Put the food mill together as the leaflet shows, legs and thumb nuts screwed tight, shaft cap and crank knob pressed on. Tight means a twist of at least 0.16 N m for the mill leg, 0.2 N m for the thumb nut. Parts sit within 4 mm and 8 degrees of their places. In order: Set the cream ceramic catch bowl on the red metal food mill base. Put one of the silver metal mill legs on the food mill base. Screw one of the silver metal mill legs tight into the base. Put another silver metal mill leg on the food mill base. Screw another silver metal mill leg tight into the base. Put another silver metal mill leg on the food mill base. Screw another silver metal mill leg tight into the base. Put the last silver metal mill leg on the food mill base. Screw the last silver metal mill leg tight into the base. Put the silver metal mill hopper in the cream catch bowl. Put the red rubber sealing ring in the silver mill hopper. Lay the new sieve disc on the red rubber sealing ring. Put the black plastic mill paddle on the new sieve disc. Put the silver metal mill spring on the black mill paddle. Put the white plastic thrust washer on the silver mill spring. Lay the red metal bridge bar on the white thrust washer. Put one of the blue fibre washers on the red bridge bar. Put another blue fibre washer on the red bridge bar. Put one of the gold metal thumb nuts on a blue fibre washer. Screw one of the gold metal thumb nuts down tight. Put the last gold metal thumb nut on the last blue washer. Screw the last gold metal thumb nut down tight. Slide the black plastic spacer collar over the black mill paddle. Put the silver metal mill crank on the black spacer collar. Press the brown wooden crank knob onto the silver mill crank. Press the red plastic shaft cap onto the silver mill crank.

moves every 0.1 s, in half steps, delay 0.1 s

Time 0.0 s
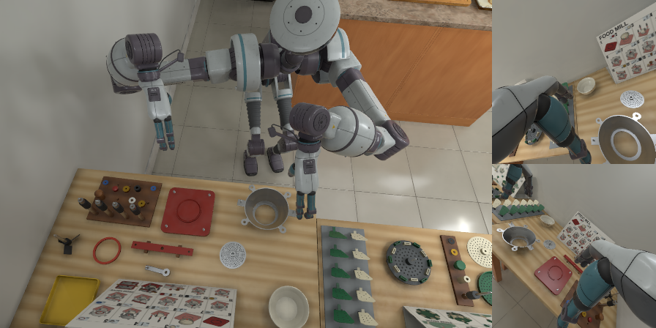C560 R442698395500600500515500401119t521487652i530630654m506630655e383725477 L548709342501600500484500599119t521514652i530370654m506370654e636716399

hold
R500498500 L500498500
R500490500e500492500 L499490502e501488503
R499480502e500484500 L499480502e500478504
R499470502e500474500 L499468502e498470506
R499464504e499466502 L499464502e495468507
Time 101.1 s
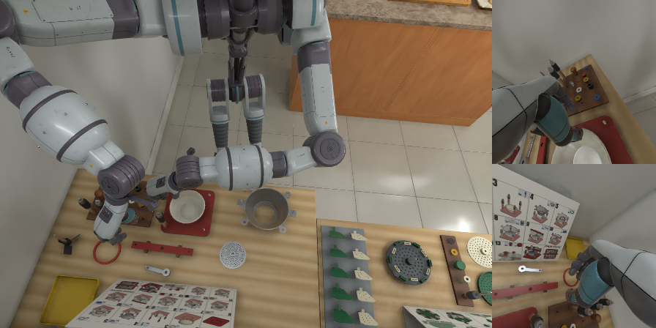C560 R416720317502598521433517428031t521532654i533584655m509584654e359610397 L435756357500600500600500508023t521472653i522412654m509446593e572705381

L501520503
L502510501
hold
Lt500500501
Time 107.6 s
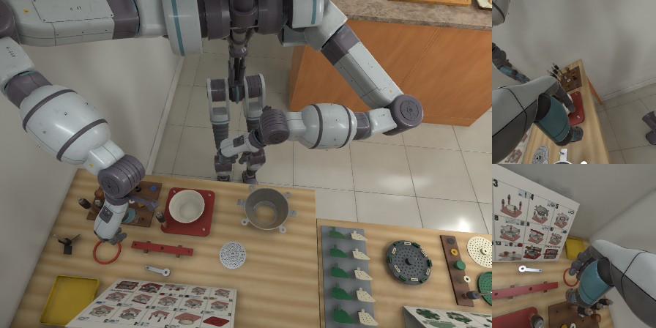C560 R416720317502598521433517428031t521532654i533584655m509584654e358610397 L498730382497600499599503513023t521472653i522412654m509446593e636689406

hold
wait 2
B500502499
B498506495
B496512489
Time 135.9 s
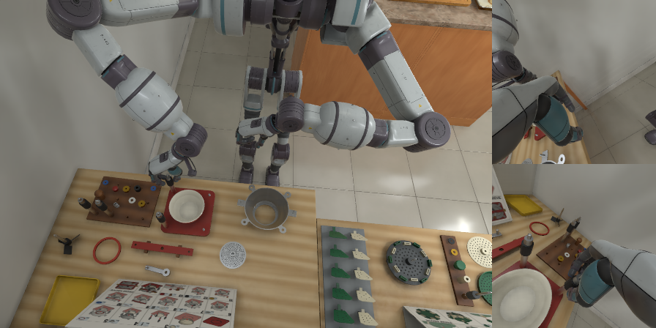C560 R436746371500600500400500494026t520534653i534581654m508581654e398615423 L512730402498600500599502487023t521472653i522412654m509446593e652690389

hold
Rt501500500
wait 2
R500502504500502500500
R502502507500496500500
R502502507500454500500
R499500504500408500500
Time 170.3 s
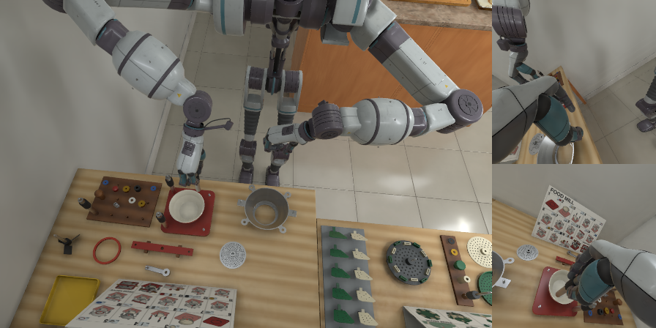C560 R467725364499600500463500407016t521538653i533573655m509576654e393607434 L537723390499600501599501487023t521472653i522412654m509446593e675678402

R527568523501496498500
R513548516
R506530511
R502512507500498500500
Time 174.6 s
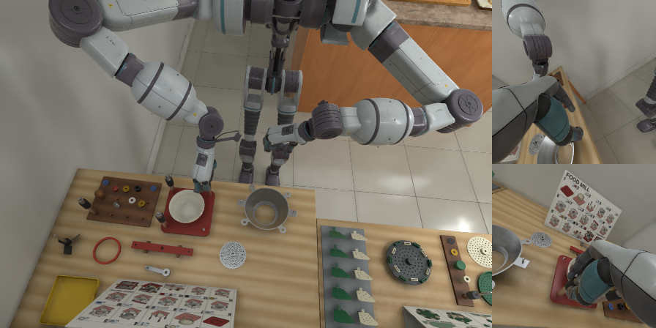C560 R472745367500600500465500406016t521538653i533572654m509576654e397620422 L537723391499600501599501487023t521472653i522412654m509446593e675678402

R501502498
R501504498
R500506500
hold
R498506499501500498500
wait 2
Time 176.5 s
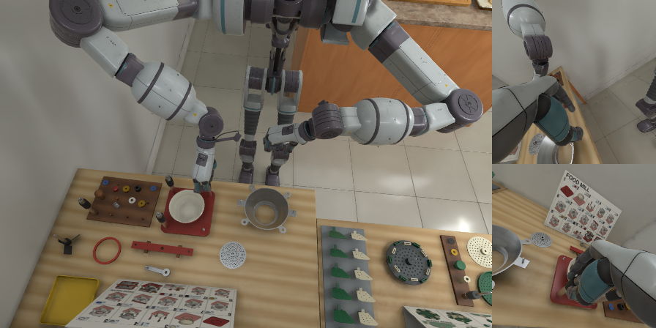C560 R472745367500600499465499406015t521538653i533572654m509575654e396620422 L537723391499600501599501487023t521472653i522412654m509446593e675679402

hold
R495508502502530501500
R495508502504560501500t502511497i499496498m500495498
R497508503504576501500t501510497
R497508503503572503500t500509498i499496499
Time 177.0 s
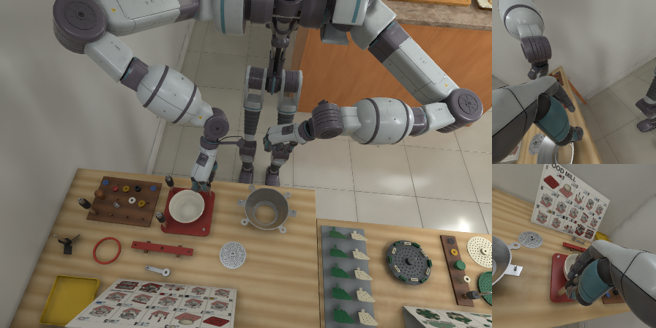C560 R472745367501600500438501422016t521538653i533573654m509576654e401623416 L538723391499600501599501487023t521472653i522412654m509446593e675678402

R497508503501546503500t501511497i499494498
R497508503501520503500t501512497m500494498
Rt501513497
hold
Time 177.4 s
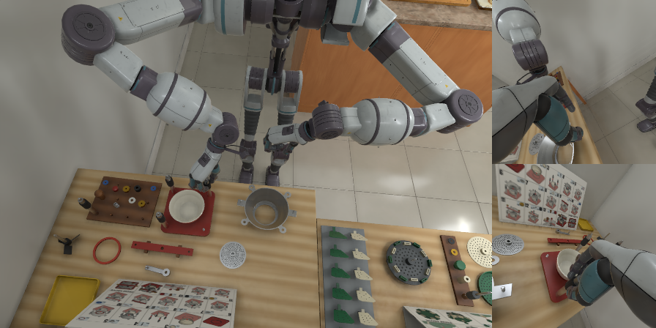C560 R472745367500600500423500436016t521538653i534573654m509576654e405625411 L537723391499600501599501487023t521472653i522412654m509446593e675678402

hold
R498500499500500500500
hold
hold
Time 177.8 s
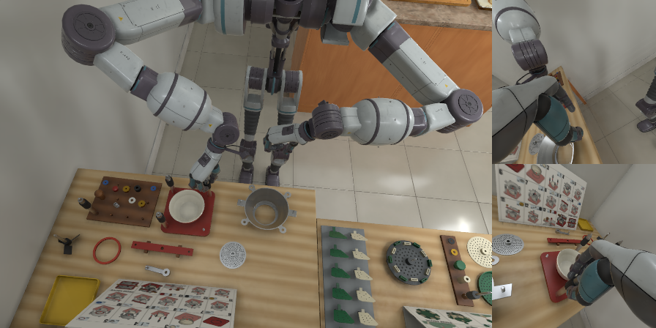C560 R472745367500600500423500436016t521538653i534573654m509576654e405625411 L537723391499600501599501487023t521472653i522412654m509446593e675679402

hold
R500500500
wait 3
R499504504500502500500t500509498i499496499m500496498
R498508506502496501500t500503500i500499500m500499500
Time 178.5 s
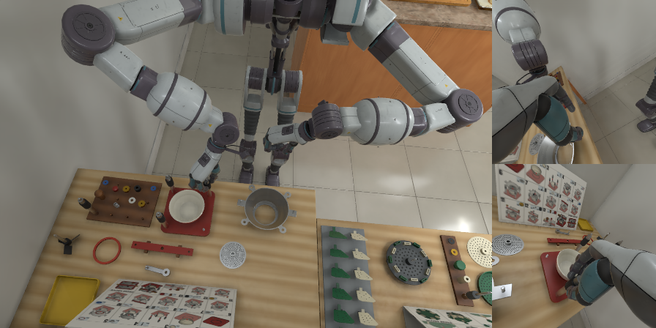C560 R472745367500600500423500437016t521538653i534573654m509576654e405625411 L537723391499600501599501487023t521472653i522412654m509446593e675678402

R496510505502456501500t500499500i500501500m500501500
R497508503501408498500
R497504503500380496500t500499500i500501500m500501500
R497498503500376496500t500499500m500501500
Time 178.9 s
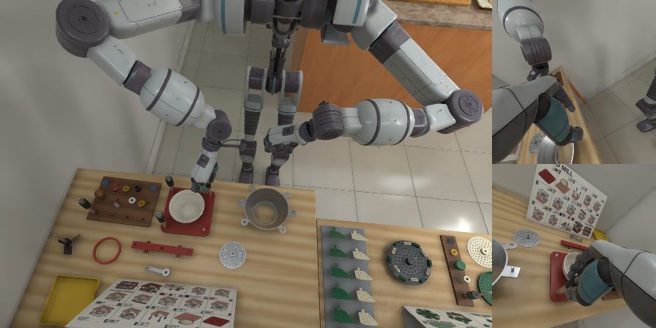C560 R472747367499600501463501407020t522535653i534575654m509577654e397621421 L538723390499600501599502487023t521472653i522412654m509446593e675678402

R497498501500382496500t500497500i500503500m500503500e450460586
R498498499500388496500m500503500e475448559
R501498498500392494500t500499500i499501499
R501498498500392494500t500501500
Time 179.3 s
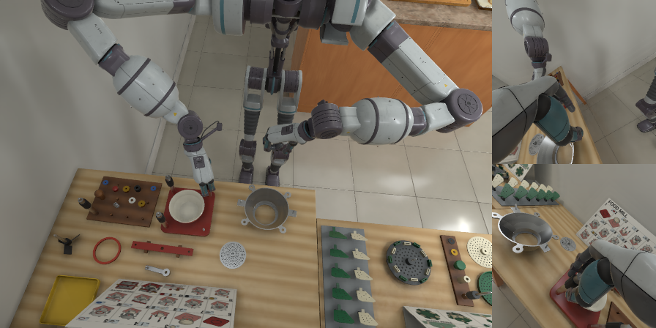C560 R471747367498600501539501408025t522533653i534578654m509580654e392611432 L537723391499600501599501487023t521472653i522412654m509446593e675679402

R499498497500392494500m500501500
R498498499501388496500i500502500
R498498499501390496500m500501500e568466434
R500500500503424497500i500502501
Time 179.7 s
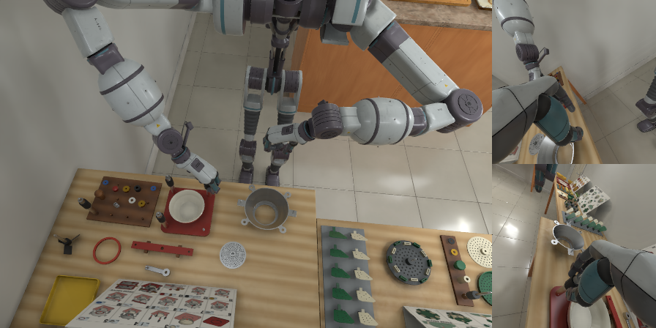C560 R471746367499600499592500460025t522534653i533580654m509581654e403601423 L537723391499600501599501487023t521472653i522412654m509446593e675678402

R497502501504466500500
hold
hold
hold
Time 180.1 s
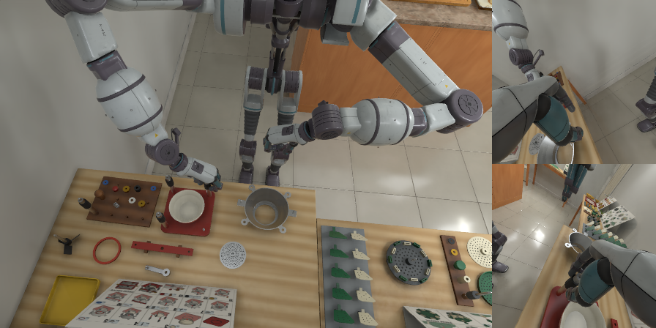C560 R471746367499600501597501475026t522534653i533581655m509581654e406600420 L537723391499600501599501487023t521472653i522412654m509446593e675678402

hold
hold
R503502499
hold
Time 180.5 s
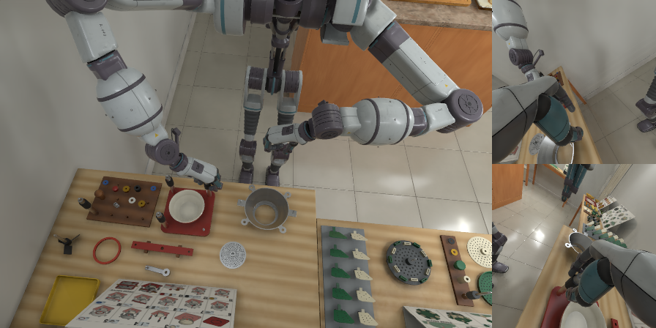C560 R471747367499600501597501474026t522534653i533581655m509581654e407600420 L537723390499600501599501487023t521472653i522412654m509446593e675678402

hold
hold
R498496499499496497500t500504500i500496500m500497500
R497492501497502497500t500506500i500495500m500495500
R497494501498542499500t500502500i500499500m500499500
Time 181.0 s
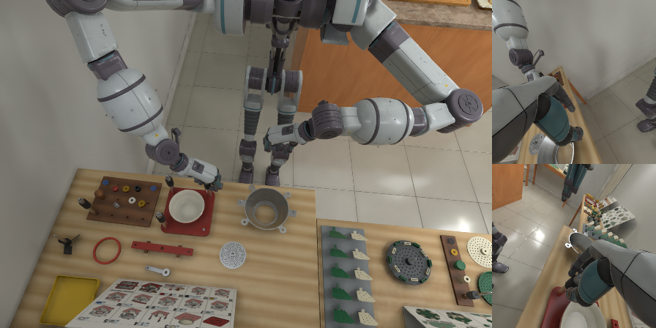C560 R471746367500600500597500476022t522536654i533579655m509580654e405601421 L537723391499600501599501487023t521472653i522412654m509446593e675678402

R499498502500588500500t500504499i500498499m500499499
R499500502500610500500t501508498i499496499m500498499
R500500504499612502500t501510497i499495498m499496498e434554558
R501500503501608503500t502511497i499495499e458558531
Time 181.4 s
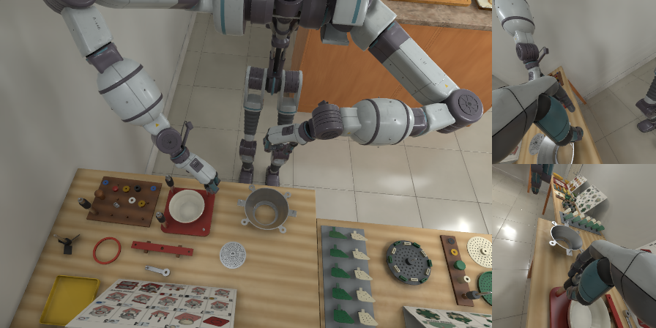C560 R471746367501600500568500427018t520538653i533577655m509577654e394606432 L537723391499600501599501487023t521472653i522412654m509446593e675678402

R504500500499608502500t503511497i499493498m500497499e474560505
R504500500499608502500t504512497m500497499
R504502500499614502500
R504500500500620504500e549546414
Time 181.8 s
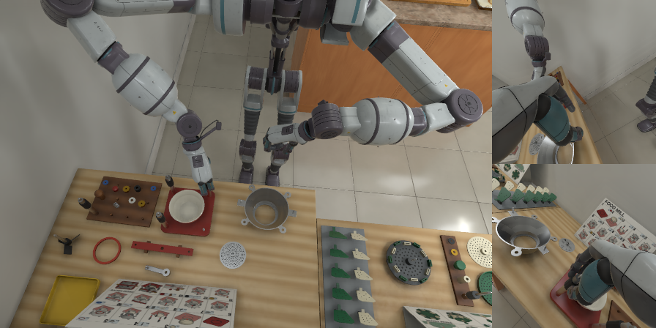C560 R471746368501600501500501400016t520539653i533577655m509575653e392618429 L537724391499600501599501487023t521472653i522412654m509446593e675679402

R504502500500624504500m500499500
R504502500500618504500t503510498i499495499
R504502500500580504500t501503499i500498499
R503500499500530504500t500499500i500501500m500500499
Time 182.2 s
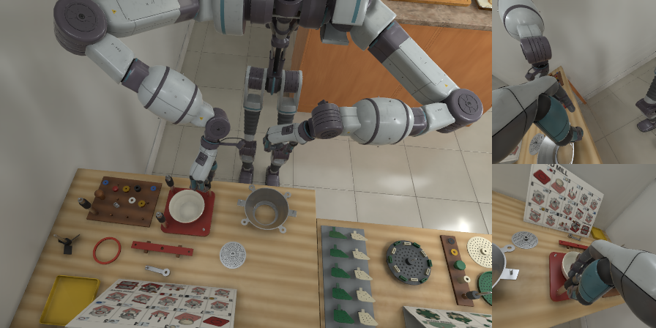C560 R471746368502600499427501431016t520539653i533577655m509575653e403625413 L538723391499600501599501487023t521472653i522412654m509446593e675679402

R501502498501462503500m500501500
R501502498500408500500t501499500i500501500
R498498499498380499500t501499500i500501500m500501500e434462592
R497498501497376497500t500498500i500503500m500502500
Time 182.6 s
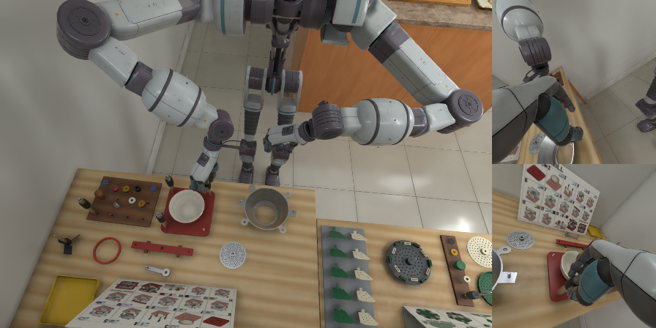C560 R472746367500600500453500412020t520537653i534578655m509577653e397620422 L537723390499600501599501487023t521472653i522412654m509446593e675678402

R498498499497382497500i500502500m500502500
R498500499500388496500e475452559
R497498497500392496500i500501500
R497496497500392496500t501500500m500502501
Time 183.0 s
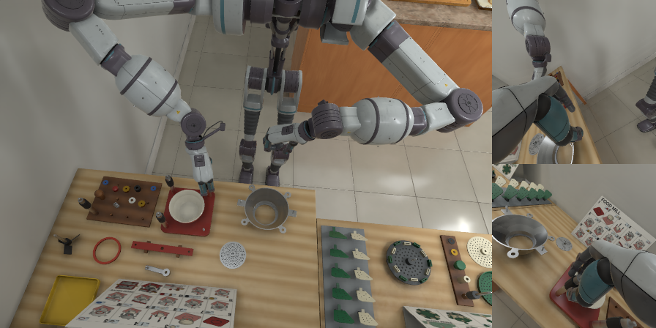C560 R471746368499600500531500405024t520535653i534580655m509579653e392611433 L537723391499600501599501487023t521472653i522412654m509446593e675678402

R498498499500392496500
R498500499501386498500
R496500499501388498500t501502500i500498500m500500501e561472436
R496500499503422499500t501505500i500495500m500496500
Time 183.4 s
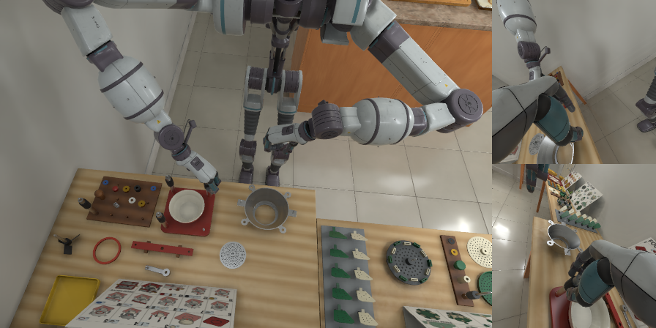C560 R471746367500600498589499454025t521535653i534581655m509580654e402601425 L537723391499600501599501487023t521472653i522412654m509446593e675678402

R497502501504472500500i500495500
R500500500503538499500t501503499i500499499m500499499
R500500500502588501500t501508498i499497499m500498499
R499500504502612501500t501514496i499495498m500496498
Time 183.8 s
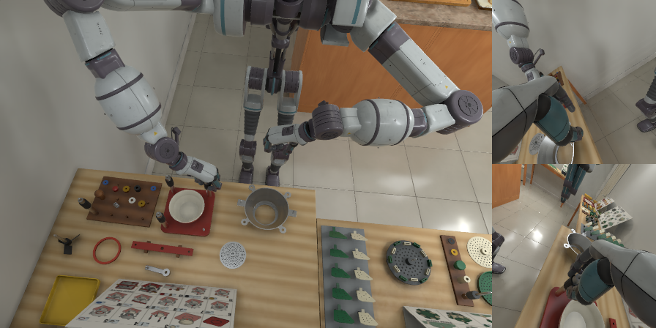C560 R471746367501600500591499458019t521538653i534578654m509577654e400602426 L537723390499600501599501487023t521472653i522412654m509446593e675679402

R501500503502612501500e440550554
R504500501499608502500t503513496i499493498m500496499
R504500500499606502500e464574516
R504500500499608502500
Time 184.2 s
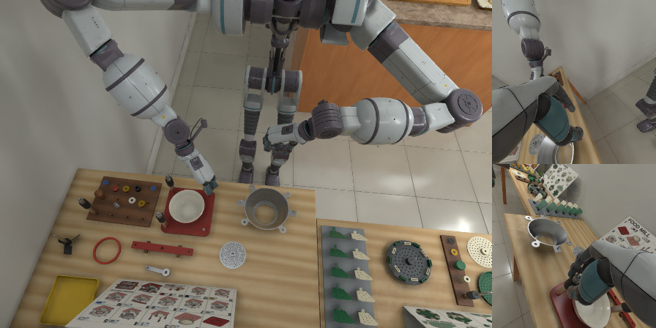C560 R471746368501600501537500407015t519540653i534577654m509574653e391613434 L537723391499600501599501487023t521472653i522412654m509446593e675679402

R504500500499612502500t504513497e518556447
R504500500500616504500
R506500500500620504500m500498499
R506502500500620504500t503511497i499495499
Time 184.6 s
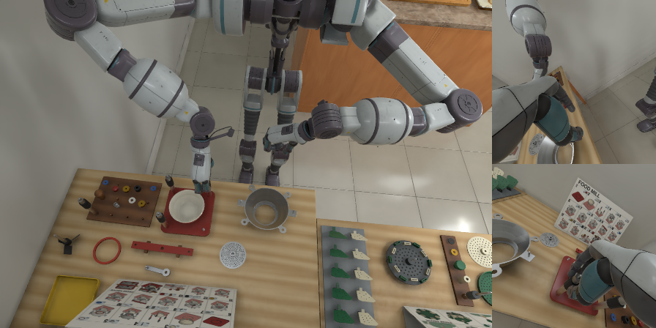C560 R471746368502600500461501408015t520539653i534577654m509574653e397623421 L537723391499600501599501487023t521472653i522412654m509446593e675679402

R504502500500584504500t501504499i500498500m500499500
Rt500499500i500500499m500499500
R501500496501468503500i500501500m500501500
R501500496500412500500t501499500
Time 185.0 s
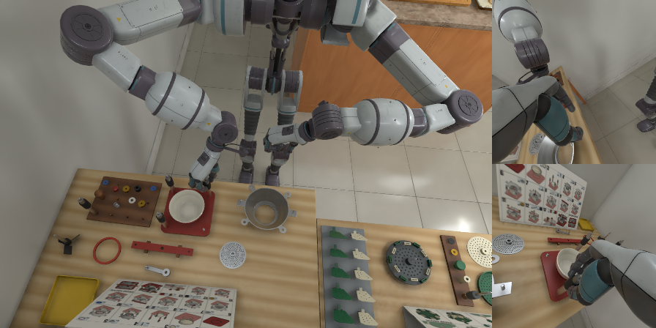C560 R472746368501600500424500435017t518538653i534578654m509575653e402625414 L537723390499600501599501487023t521472653i522412654m509446593e675679402

R499500497498382499500t501499500i500501500m500501500
R497500501497376497500t501499500i500502500m500502500e432464602
R497498501497380497500i500501500
R498496499500386496500
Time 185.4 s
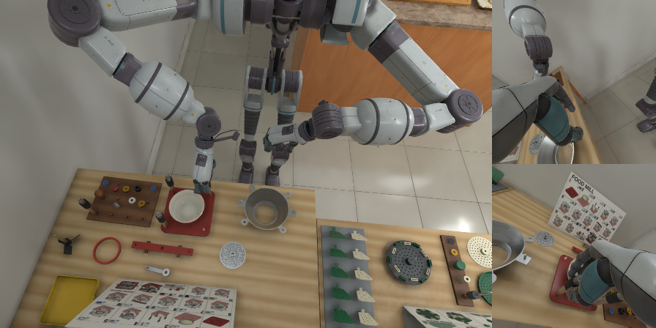C560 R471746368499600500492500400021t520536653i534580654m509577653e391618430 L537723391499600501599501487023t521472653i522412654m509446593e675679402

R499498497500392496500m500501500
R499498497500394496500t500499500m500502500
R499498497500392496500i500501500
R497498497501386496500t501499500m500502501
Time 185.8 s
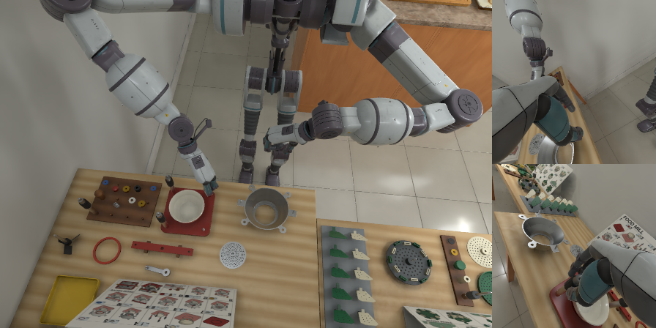C560 R471746368499600499562500422023t520536653i534580654m509579653e395606431 L537723391499600501599501487023t521472653i522412654m509446593e675679402

R498500499501386498500t501502500i500499500e570464431
R498500499503420499500t501505500i500496500m500497501
R497502501m500496500
R500500500503532499500t501502500i499500500m500499500
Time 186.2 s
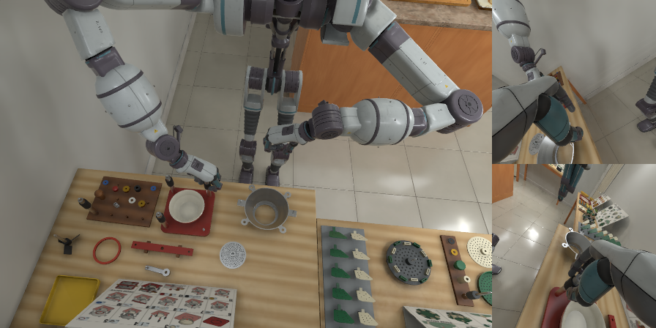C560 R471746367500600499597500475020t521538653i534578654m509579655e404601422 L538724390499600501599501487023t521472653i522412654m509446593e675679402

R500500500502584501500t501506498i499498499m500499499
R499500502502610501500t501511496i499496498m500497498
R500500504502612501500t502513496i500494498m500496498e436552559
R503500503499610502500i500494499m500496499e448562540
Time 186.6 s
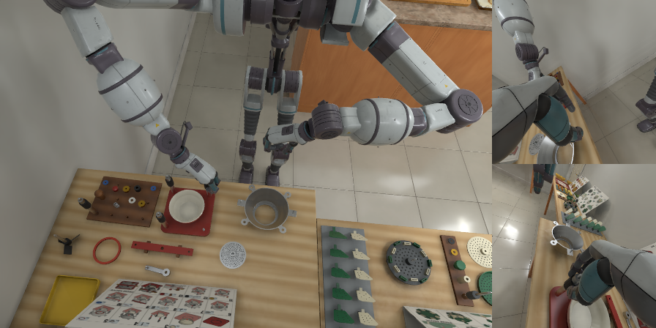C560 R471746367500600501570500428017t520540652i533578654m509576653e395606431 L537723391499600501599501487023t521472653i522412654m509446593e675679402

R504500500499608502500i499493498m500497499e470560510
R506500500499608502500
R504500500499612502500t504512497e518556449
R504500500499618504500
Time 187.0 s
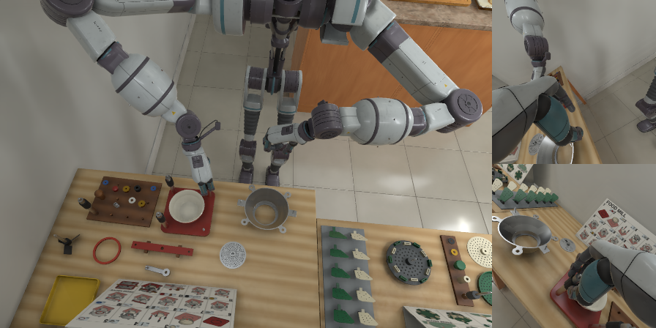C560 R471746368501600501502501400016t519540652i534577654m509575653e392617429 L537723391499600501599501487023t521472653i522412654m509446593e675679402

R505500498500624504500
R505500498500622504500
R505500498500584504500
R504500500500538504500
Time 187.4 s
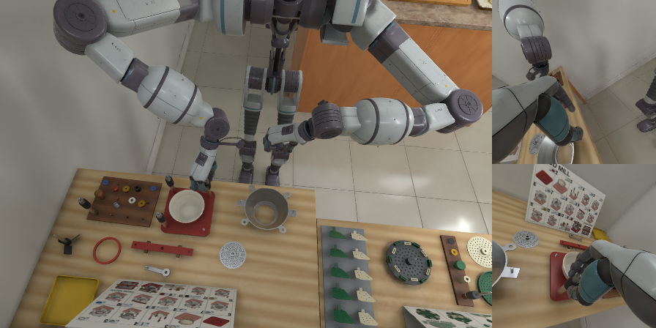C560 R471746368502600500428501430016t519540652i534578654m509575653e403625413 L537723391499600501599501487023t521472653i522412654m509446593e675679402

hold
R501500498
hold
R501500496t502506498i499496499m500499499
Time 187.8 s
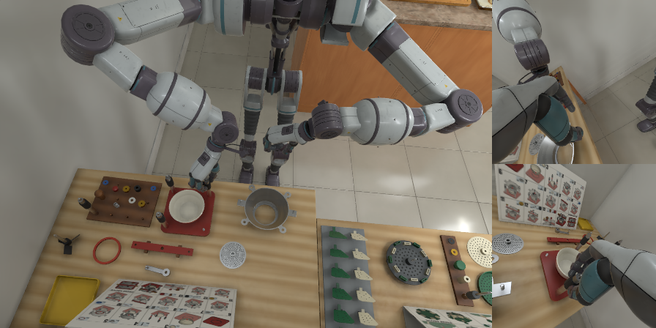C560 R472746368501600500423500436016t520540652i534578654m509575653e405625411 L537723391499600501599501487023t521472653i522412654m509446593e675679402

R502500494500502500500t500501500i500499500m500499500
R500500494500482500500t500499500i500501500m500501500
R500500496498436499500
R499500497499394497500t501500500i500502500m500501500
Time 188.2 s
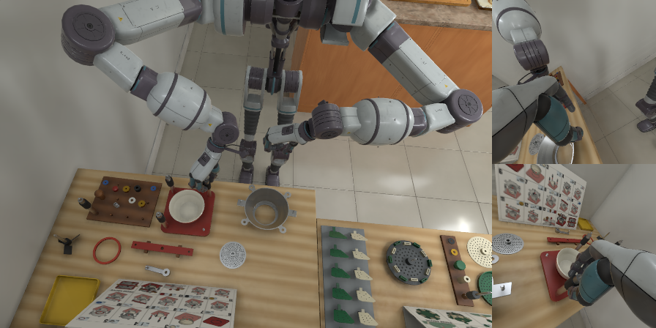C560 R472746367500600500428500430019t518538653i534578654m509576653e402623414 L537723391499600501599501487023t521472653i522412654m509446593e675679402

R497498501499378497500t501501500m500501500e429462601
R497498503497378497500i500501500
R497498503497384497500t500502499i500499500e459456578
R497500501500390496500
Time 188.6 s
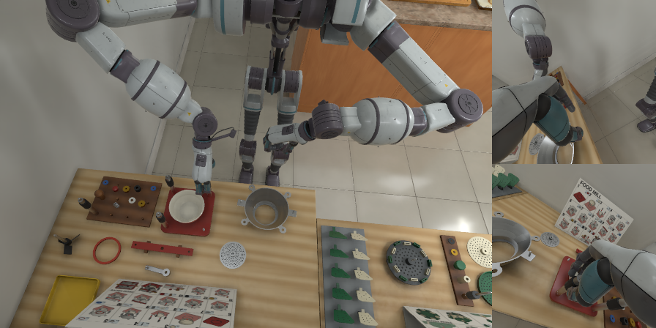C560 R472746368499600500502500400021t520537653i534580654m509577653e392615431 L537723391499600501599501487023t521472653i522412654m509446593e675678402

R499498497500392496500
R499498497500392496500
R496498499500390496500
R496498499501384496500t499501500
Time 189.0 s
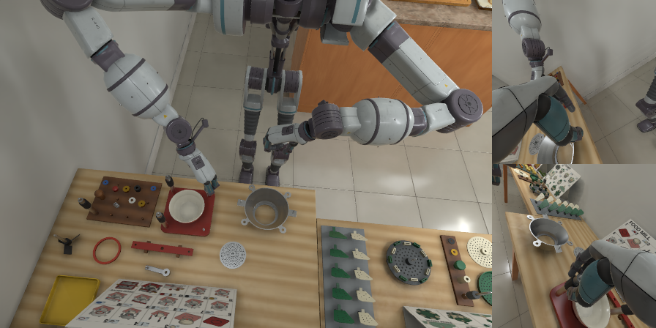C560 R471746368499600499570499428020t520537652i534579654m509578653e397604430 L537723391499600501599501487023t521472653i522412654m509446593e675679402

R496498499503400499500t501498501i500499501m500500502e555480442
R498500499503440499500t502499501i500501500m500502501
R500502500504498500500t502505499i500498499m500499499
R499500502503560499500t502512497i499494498m500495498
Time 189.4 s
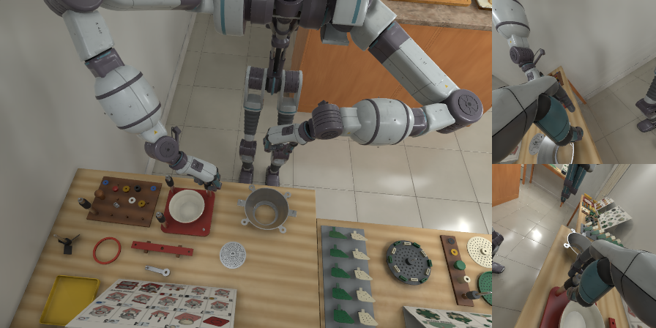C560 R471746367500600499597499476022t521536653i534579654m509578654e403602423 L538724390499600501599501487023t521472653i522412654m509446593e675679402

R501498503502600501500t501514497i499493499m500494498
R500500504502614501500
R503500503501610503500t503512497
R503500503499608502500t504512497i499493498m500496499
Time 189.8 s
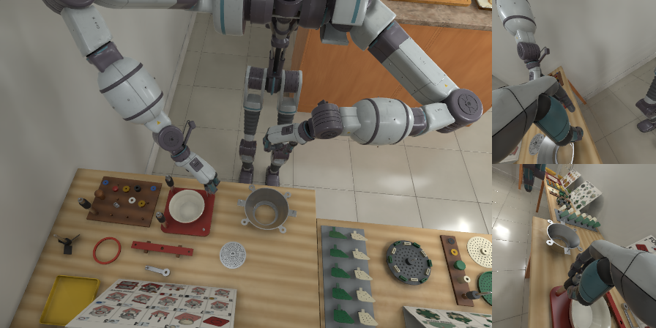C560 R471746367501600501562500422016t520540653i534577654m509575653e394607432 L537723391499600501599501487023t521472653i522412654m509446593e675678402

R504500501499608502500t504513497e469578507
R504500501499610502500
R504502500501616503500e534552429
R505502498500622504500
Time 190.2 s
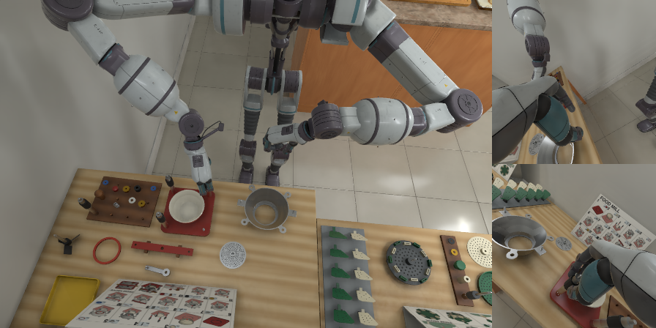C560 R471746368502600500492501400015t520539653i534577654m509574653e392620428 L537723391499600501599501487023t521472653i522412654m509446593e675679402

R506502496500626504500
R505502498500606504500t502507498i499497499m500498499
R505502498500562504500t501501500i500500501m500499500
R503502497501502503500t501500500i500501500m500501500
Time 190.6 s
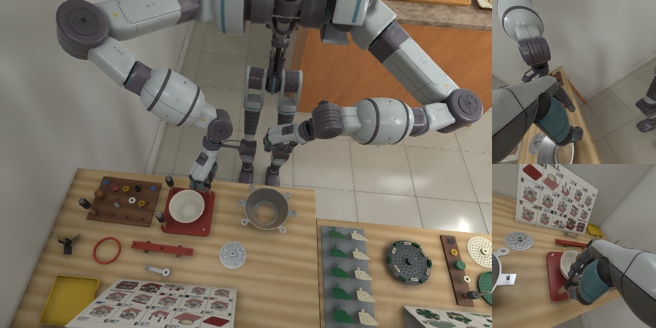C560 R471746368502600499425501434016t519539653i533577654m509574653e403626413 L538723391499600501599501487023t521472653i522412654m509446593e675678402

R501502496499436502500t501499500i500501500
R499500497498394499500m500501500
R499498502498378499500t501500500i500502500m500501500e433462596
R497498503499378497500t500499500i500503500m500503500
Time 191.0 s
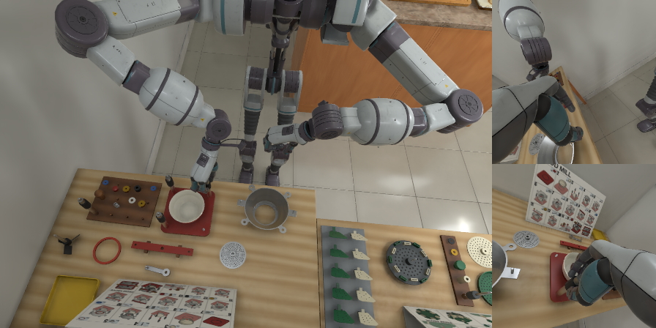C560 R472746367500600500461500408020t520536653i533578654m509576654e395621424 L537723391499600501599501487023t521472653i522412654m509446593e675678402

R497498501497384497500i500502500e459456578
R498498499498390495500
R498498499500392496500t501499500m500502500
R498498499500392496500
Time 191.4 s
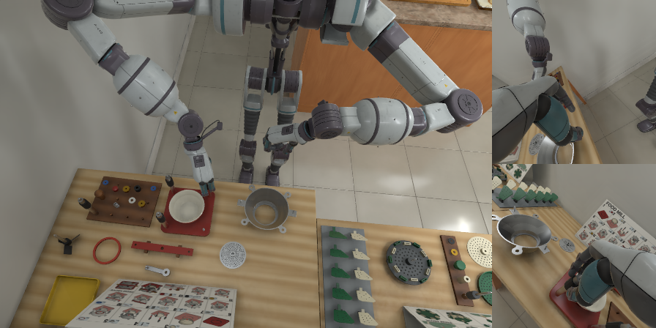C560 R471746368499600499538500408023t520535653i533580654m509579653e392611433 L537723391499600501599501487023t521472653i522412654m509446593e675679402

R499498497501390496500i500501500m500502501
R499500497501388496500
R497500497503402499500t501504500i500498500m500499501e561474438
R496500500503438499500t501505500i500496500m500496500
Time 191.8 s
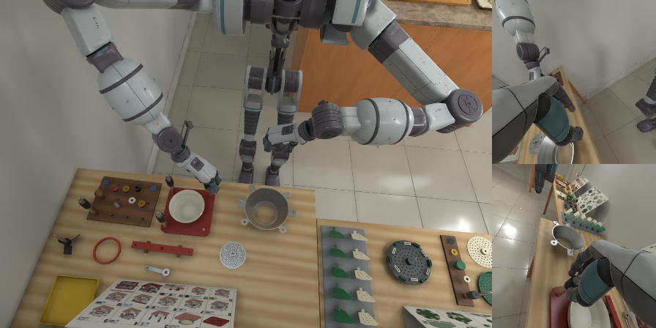C560 R471746367500600498591499459025t521535653i533581654m509581654e403601424 L537723391499600501599501487023t521472653i522412654m509446593e675679402

R497500501503492499500i500496500m500495500
R499500502503556499500i500499500m500499500
R501500503502598501500t501507498i499498499m500499499
R500500504502612501500t501512496i499496498m500497498
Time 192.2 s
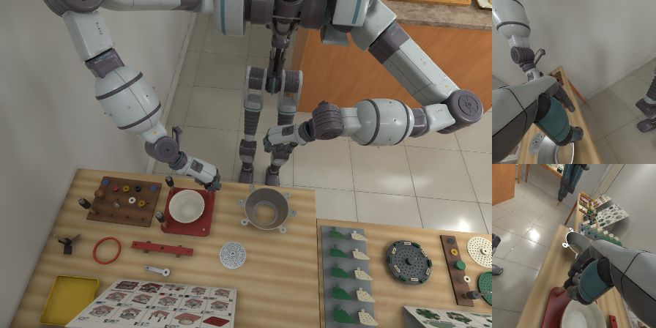C560 R471746367501600500588499453019t521538654i534579655m509577654e399602427 L537723390499600501599501487023t521472653i522412654m509446593e675679402

R500502504501610503500t502514496i499494498m500496498e445552547
R504500501499610502500e460558525
R504500500499610502500i499492499m500496499
R505500498499614502500e503562465
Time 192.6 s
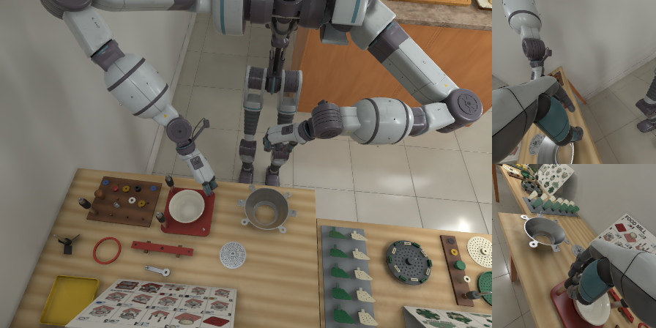C560 R471746368501600501531500405016t520540653i533578654m509576653e391613433 L537723391499600501599501487023t521472653i522412654m509446593e675678402

R504502500501618503500t504513497i499494499
R505502498500622504500
R504502495500624504500
R505502498500604504500t504511497i499496498m500498499
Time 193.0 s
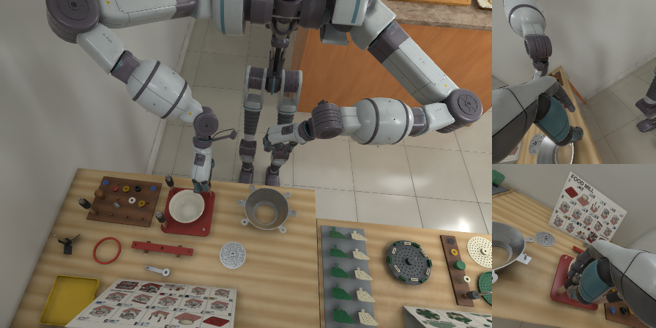C560 R471746368502600500452501412016t520540653i533577655m509575653e399623418 L537723391499600501599501487023t521472653i522412654m509446593e675679402

R503502497500560504500t504510497m500499499
Rt505509498i500497499
R501500496t505510498i499495499
Rt505513496m500497499
